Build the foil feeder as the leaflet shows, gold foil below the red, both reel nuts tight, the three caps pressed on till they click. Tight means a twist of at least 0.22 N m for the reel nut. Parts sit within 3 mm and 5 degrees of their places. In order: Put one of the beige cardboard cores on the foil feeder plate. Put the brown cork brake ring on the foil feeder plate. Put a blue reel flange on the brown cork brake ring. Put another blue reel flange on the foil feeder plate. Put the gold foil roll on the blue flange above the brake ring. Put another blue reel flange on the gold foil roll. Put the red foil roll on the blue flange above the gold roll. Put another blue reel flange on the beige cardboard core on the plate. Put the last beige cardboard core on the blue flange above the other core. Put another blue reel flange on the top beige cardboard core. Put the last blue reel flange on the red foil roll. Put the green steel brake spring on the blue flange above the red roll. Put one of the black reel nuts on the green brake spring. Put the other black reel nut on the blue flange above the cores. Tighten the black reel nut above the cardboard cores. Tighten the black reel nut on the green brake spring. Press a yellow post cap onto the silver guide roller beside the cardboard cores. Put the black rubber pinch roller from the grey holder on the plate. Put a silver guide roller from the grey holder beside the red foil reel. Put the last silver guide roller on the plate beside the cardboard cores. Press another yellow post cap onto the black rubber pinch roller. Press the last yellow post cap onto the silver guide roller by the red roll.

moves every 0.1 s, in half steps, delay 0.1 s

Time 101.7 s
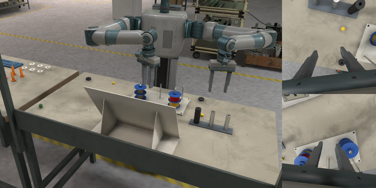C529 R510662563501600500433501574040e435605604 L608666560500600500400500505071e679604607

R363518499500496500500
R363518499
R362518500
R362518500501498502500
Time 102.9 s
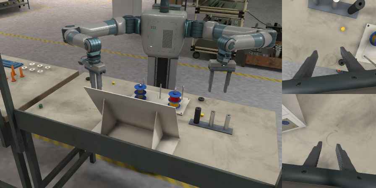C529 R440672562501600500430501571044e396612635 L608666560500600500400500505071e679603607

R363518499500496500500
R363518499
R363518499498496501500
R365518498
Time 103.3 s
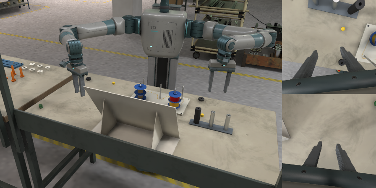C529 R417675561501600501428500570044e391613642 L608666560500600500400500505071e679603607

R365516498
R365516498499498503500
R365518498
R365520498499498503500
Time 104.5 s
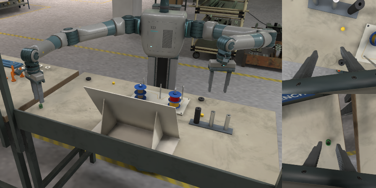C529 R362687560501600500426500567044e393617640 L608666560500600500400500505071e679603607

R501498502
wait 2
R503498501
R504504500
R506518499
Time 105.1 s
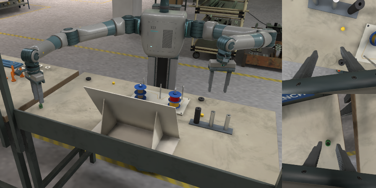C529 R362687560500600500426500567044e393617640 L608666560500600500400500505071e679603607

R506534499
R504542500
R501542502
R500530504
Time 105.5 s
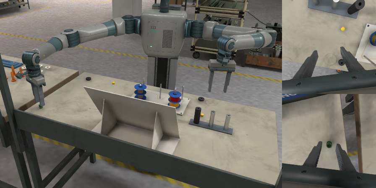C529 R362692559500600500426500567044e394620639 L608666560500600500400500505071e679603607

R502518503500502500471
R502506503498506501500
R502500503500512500500
hold
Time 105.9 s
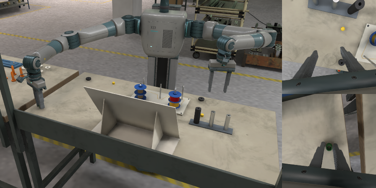C529 R363696559500600500427500568020e394622639 L608666560500600500400500505071e679603607

R501498502
R501498502500502500494
hold
R501492502
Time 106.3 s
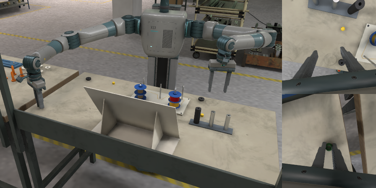C529 R362696559500600500430500571019e394622638 L608666560500600500400500505071e679603607

R502486503
R502474503
R502466503
R501466502
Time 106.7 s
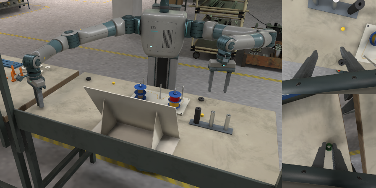C529 R362694559500600500430500571019e394621639 L608666560500600500400500505071e679603607

R501474502
hold
hold
hold
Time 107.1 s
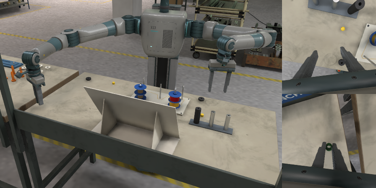C529 R362690559500600500430500571019e394619639 L608666560500600500400500505071e679603607

hold
hold
R502496503
R505496504
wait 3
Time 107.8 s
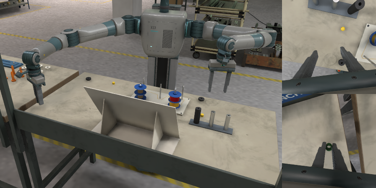C529 R363690560500600500430500571019e393619639 L608666560500600500400500505071e679603607

hold
B494507500
B484518500
R508490505498500501500 B474529500
B469536501
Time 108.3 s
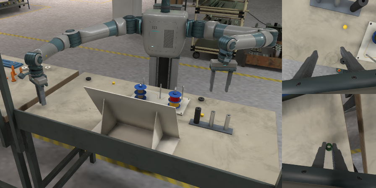C529 R368692562501600501430500572019e397619642 L612666563501600500400501505071e683603610

R509488506 B468538501
B471533500
B479523500
B491511500
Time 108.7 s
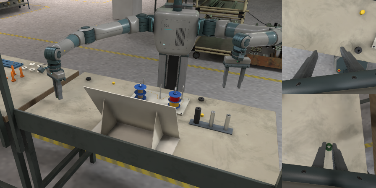C529 R388689573500600500430500571019e415619652 L633666574499600500400499505071e701603620

hold
hold
hold
hold
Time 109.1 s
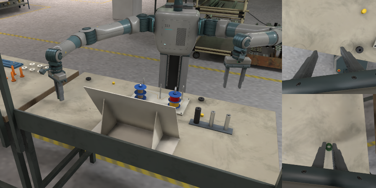C529 R387691573500600500430500571019e419619653 L632666573500600500400500505071e704603621

hold
hold
hold
hold
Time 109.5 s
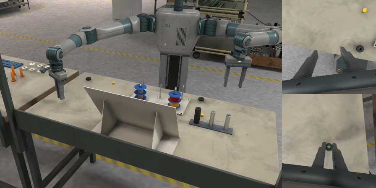C529 R388690574500600500430500571019e418619654 L633665574500600500400500505071e704603622

hold
hold
hold
hold
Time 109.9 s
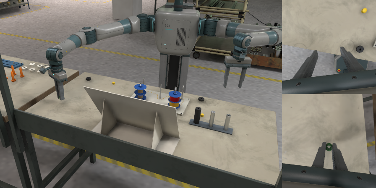C529 R388690574500600500430500571019e418619654 L633666574500600500400500505071e704603622

R511496503 L493502504
R524494501 L480508510
R552486501 L456520520
R579480499 L430532531
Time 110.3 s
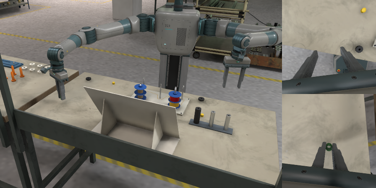C529 R390690574500600500430500571019e417619655 L631667575500600500400500505071e703603621

R606474496 L406542539
R622470496 L395550543500500500488
R631468495 L389552545e427514434
R633468496 L388554547
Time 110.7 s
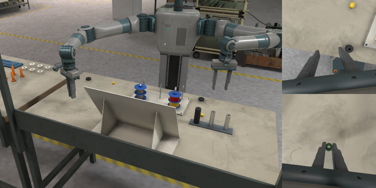C529 R408686572499600500430500571019e415618658 L615674581500600500400500505059e696606614

R633468496 L400554543
R633468496 L417554537
R633468496 L446544526
R635468495 L470532516
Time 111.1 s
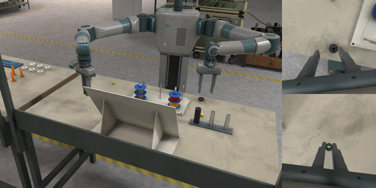C529 R430681571499600500430500571019e416617656 L599684588501600500400501505059e683609603

R634466497 L488516507
R636466496
R633468496
R633470496e547488443
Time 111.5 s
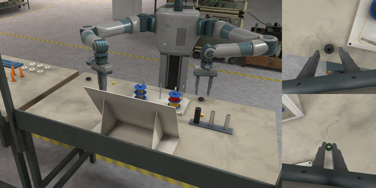C529 R453675570500600500430500571019e420615650 L596687589500600500400500505059e680612601

R632470494e552484440
R632468494
R631468495
R632468497
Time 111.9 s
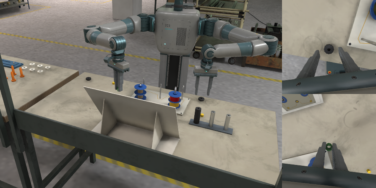C529 R476670568500600500430500571019e428613641 L596687589500600500400500505059e680611601

R632468497
R632470497
R631468495
R631468495
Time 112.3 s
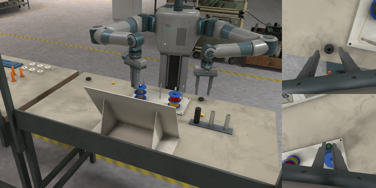C529 R498665567500600500430500571019e440610631 L596687589500600500400500505059e680611601

R631468495
R631470495
R631468495
R631468495
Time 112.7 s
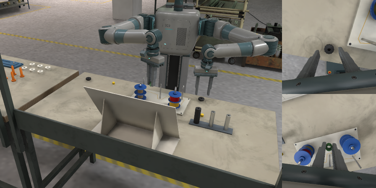C529 R521660566500600500430500571019e455607621 L596687589500600500400500505059e680611601

R629470496
R624476496
R607490498
R584504500
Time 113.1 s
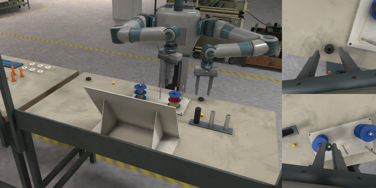C529 R543656565500600500430499571019e472604613 L596687589500600500400500505059e680611601

R552514501
R524518501
R508512502
hold
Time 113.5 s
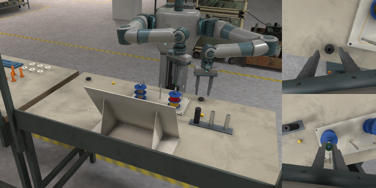C529 R552658564500600500430500571019e482604611 L596687589500600500400500505059e680611601

hold
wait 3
R496498500 L499500503
hold
hold
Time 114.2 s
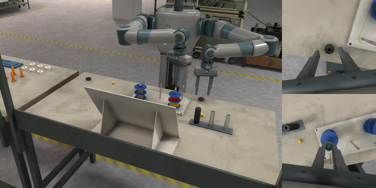C529 R552659564500600500430500571019e482605611 L596687589500600500400500505059e680611601

L499498503
R498498504
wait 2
R498500504 L499500503
R498504504 L498506504
R498512504 L498520504
